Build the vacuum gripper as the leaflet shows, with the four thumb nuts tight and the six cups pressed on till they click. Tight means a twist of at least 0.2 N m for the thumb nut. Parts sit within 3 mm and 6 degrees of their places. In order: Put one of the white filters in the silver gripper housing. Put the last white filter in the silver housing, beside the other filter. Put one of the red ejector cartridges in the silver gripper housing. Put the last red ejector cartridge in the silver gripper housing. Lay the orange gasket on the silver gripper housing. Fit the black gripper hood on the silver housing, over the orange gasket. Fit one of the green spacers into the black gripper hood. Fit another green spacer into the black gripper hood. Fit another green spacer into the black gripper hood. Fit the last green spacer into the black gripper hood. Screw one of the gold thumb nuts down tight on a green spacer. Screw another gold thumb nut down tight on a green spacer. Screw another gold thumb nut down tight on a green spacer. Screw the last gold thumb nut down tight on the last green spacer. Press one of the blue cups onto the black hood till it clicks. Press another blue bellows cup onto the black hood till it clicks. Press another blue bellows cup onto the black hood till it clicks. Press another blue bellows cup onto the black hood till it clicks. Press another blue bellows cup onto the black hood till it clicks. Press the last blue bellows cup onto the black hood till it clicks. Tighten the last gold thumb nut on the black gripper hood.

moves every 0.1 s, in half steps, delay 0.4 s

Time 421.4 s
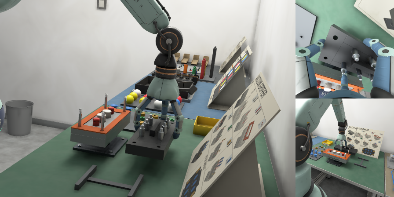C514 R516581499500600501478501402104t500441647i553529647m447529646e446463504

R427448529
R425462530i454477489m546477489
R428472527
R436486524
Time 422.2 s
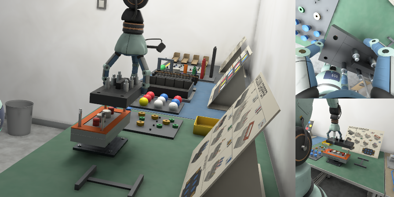C514 R488553510501600501478501402104t500441647i553530647m447530646e419438509

R496520502
R500514500497500500500
R500506500
hold
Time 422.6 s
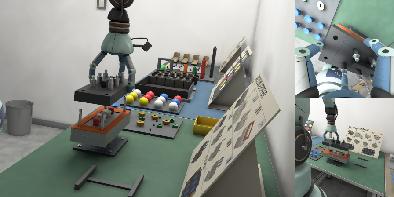C514 R479555513500600501478501402104t500441647i552530647m447530646e414435510

hold
hold
R498498499
R498498496m547478489
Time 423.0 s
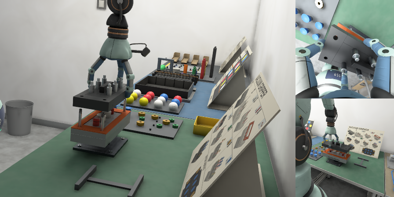C514 R479559514500600500478500402104t500441647i552530647m447530646e416437510

R500502494
R500506497
R500508500i453477488
R500508500
R500508500
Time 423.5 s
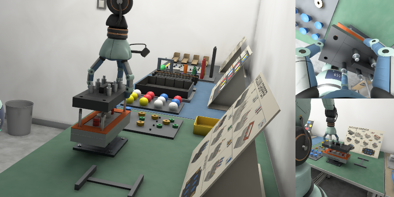C514 R479559513500600500478500402104t500441647i553530647m448530646e416436510

R500510500
R500510500497500500500
R500508500
R498508499
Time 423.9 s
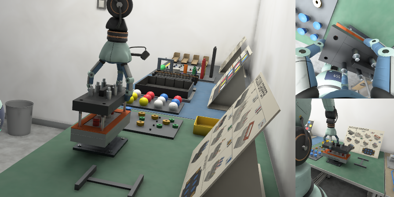C514 R479561513500600500478500402104t500441647i553530647m448530646e417437510

R498508499
R500508500i453478488
R500508500
R500508500
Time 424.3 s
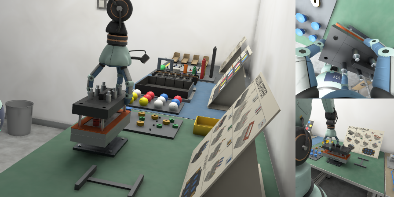C514 R479564513500600500478500402104t500441647i553530647m448530646e419438510

R500508500
R498510499
R498510499
R500508500
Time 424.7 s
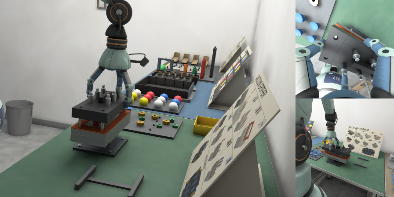C514 R479566513500600500478500402104t500441647i552530647m447530646e421439510

R500508500
R500508500
R498508499
R498510499
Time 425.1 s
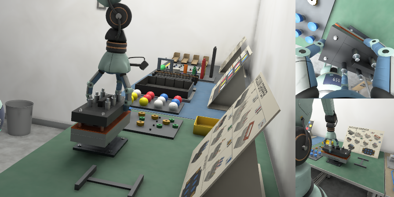C514 R479569513500600500478500402104t500441647i552530647m447530646e422440511

R500508500
R500506500
R500504500
Rt500531496i452478488m548478488
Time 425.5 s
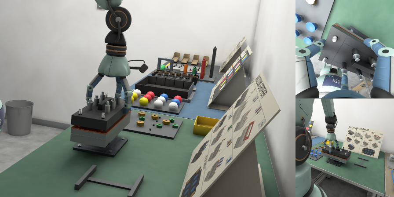C514 R479571513500600500478500402104t500441647i552530647m447530646e424441511

hold
hold
R498502499500500500500t500519499i470486497m530486497
Rt500503500i495498500m505498500
